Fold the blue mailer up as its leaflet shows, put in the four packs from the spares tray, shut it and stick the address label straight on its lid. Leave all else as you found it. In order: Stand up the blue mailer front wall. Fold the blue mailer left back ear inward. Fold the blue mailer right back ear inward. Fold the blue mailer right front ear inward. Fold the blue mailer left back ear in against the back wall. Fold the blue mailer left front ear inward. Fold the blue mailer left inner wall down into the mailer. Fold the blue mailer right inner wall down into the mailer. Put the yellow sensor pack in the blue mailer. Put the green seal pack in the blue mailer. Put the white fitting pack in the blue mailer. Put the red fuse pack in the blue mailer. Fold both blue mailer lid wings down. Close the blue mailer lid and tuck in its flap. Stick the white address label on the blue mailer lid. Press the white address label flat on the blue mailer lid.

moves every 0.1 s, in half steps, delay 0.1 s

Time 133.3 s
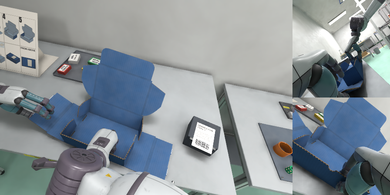C548 R481638303502600507530492595000t521546653i530563655m505563654e568567211 L420629332561579493422562509045t522475653i530410655m506409654e272595282

R499512498 L535466501501502502500
L538468502501502502500
L540472503501502502500
L541472501501502502500
L542474498501502502500t499498499
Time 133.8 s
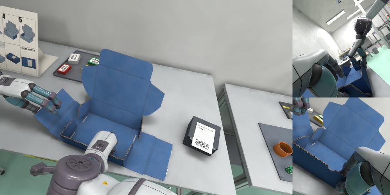C548 R481639303503599510530489595000t521546653i530563655m505563654e568568210 L428620332559580493421560511044t522475653i530410655m506409654e278596288

L543478496e530506531
L543482496500502500500
L542486498500502500500t499498500
L543488500501502502500
L544492498501502502500
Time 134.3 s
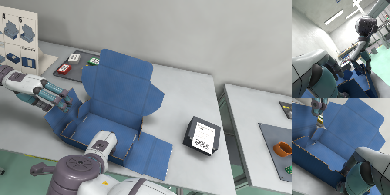C548 R481639303503599510530489595000t521546653i530563655m505563654e568569210 L439615331558581492420559512044t522474653i530410655m506409654e286599296

L543494496501502502500
L543498496
L542500498501502502500t499499500
L538504498e534508521
L536506499501502502500t499500500
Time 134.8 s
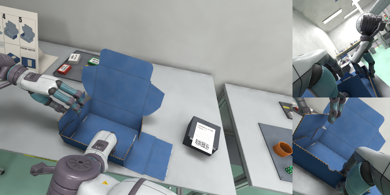C548 R481639303503599510530489595000t521546653i530563655m505563654e568569210 L450613330556582491419557514043t521473653i530410655m506409654e296603302

L532508498
L529510497501502502500
L518508497
Lt500497500
L503502501499500498500t500496500
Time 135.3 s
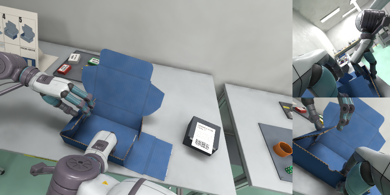C548 R481639303503599510530489595000t521546653i530563655m505563654e568569210 L457615330554583490418555516046t521476653i530410655m506409654e302605306

hold
Lt500496500
L504504500t500496499
L508508499t501496499
L514512499499502498500t501495499
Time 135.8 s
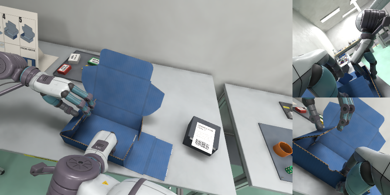C548 R481639303503599510530489595000t521546653i530563655m505563654e568569210 L457615330554583490418555516045t521475654i530410655m506409654e303605306

L518516497499504498500
Rt503527489i498480490m501491495 L518518497
R502508499t501509497i499493497m501497498 L512514497
R502500499t500499500i499500500m500501500 Lt500499500
R499474498i499501500e503478501 L504504499
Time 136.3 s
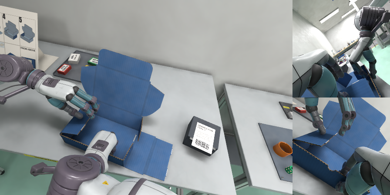C548 R481639303503599510530489595000t522546653i532563655m505563654e568568210 L460617329554583489419556517042t521472653i530410655m506409654e306607307

R501444497
R501426497t500501500m500501500 Lt500502501
R501432497499498498500t500499500i500501500m500502500e504458494 Lt500503501
R502454499499490498500t500496500i499507500m500507500 Lt500504501
R503478501499482498500t500492500i499514501m500511500 Lt500505501
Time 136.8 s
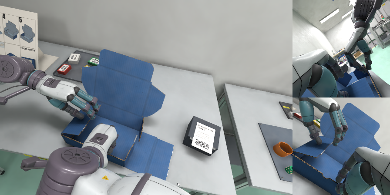C548 R481626302503599510529490595001t521544653i531565655m505565654e569561209 L461618329555583489419556517040t521470653i530410655m506409654e306607307

R505496502500474500500t500490500i500515500m501513500 Lt500505501
R509494505500468500500t500489500i500512499m501512500 Lt500506501
R510494504500466500500i500507499m500509500 Lt500507500
R510494504500466500500t501500500i500499500m500501500e512480461 L500504500
R511496506498464501500t501500500i500501500m500501500 Lt500507500
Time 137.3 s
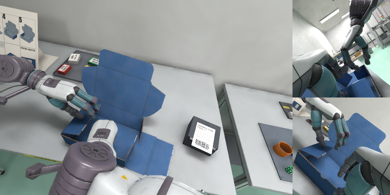C548 R482623303502599510506490599032t521531653i530583654m506583654e572557201 L461617329555583489419556517042t521472653i530410655m506409654e306607306

R514494507498464501500t500499500i500502500m500502500
R515494511500464500500t500499500 Lt500507501
R518496512500462500500
R519498514498462501500e503474481
R521496515498462501500 Le500500500
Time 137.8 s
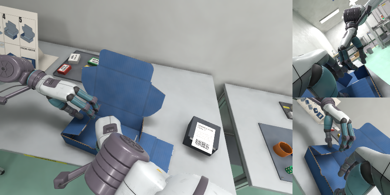C548 R485622305500600510474491596034t521530653i530585655m506585654e574552194 L461617329555583489419556517044t521475653i530410655m506409654e306607307

R523496519500462500500e500474496
R524504518498462501500i500501500 Lt500503501
R527492526500462500500 Lt501504501
R527500524500462500500
R528498528500462500500
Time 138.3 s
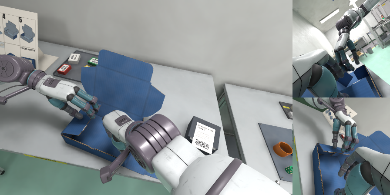C548 R491621309498600509443492581035t521530653i530585655m506585654e574547194 L461617329555583489419556517046t521476654i530410655m506409654e306607307

R531498529499464498500 Lt500502500
R533498528499464498500e494518528
R532498526499464498500m500501500
R531498529500466500500
R531498529498468501500 Lt500502500
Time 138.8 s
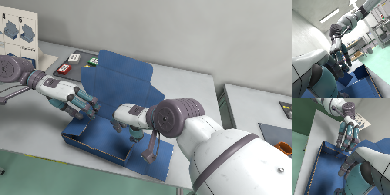C548 R500620317496600508417492556035t521530653i530586655m506586654e572553201 L460618329555583489419556517045t521475653i530410655m506409654e306607307

R531502529497468499500e486514542
R531502529499470498500
R527500530499472498500
R526502526499474498500t500499500 Lt500501500
R526500526499476498500 Lt500501500
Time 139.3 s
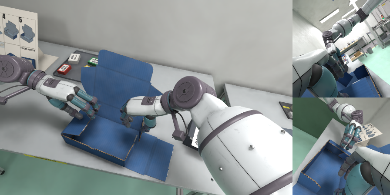C548 R507620324494600506405492531035t521530653i530586655m506586654e569557212 L460618329555583489419556517045t521475653i530410655m506409654e306607307

R523500521499480498500
R514500514499488498500 Lt500500501
hold
hold
hold
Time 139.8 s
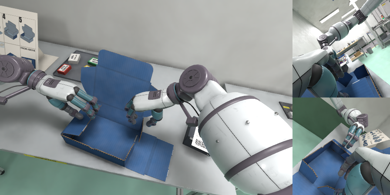C548 R511620328494600505402493520036t521530653i530586655m506586654e566558217 L460618329555583489419556517045t521475654i530410655m506409654e306607307

R502518499502498499500e500502500
R502536499 Lt501500499
R501544497502498499500
R501540497504498500500
R502538495504498500500 Lt500501500
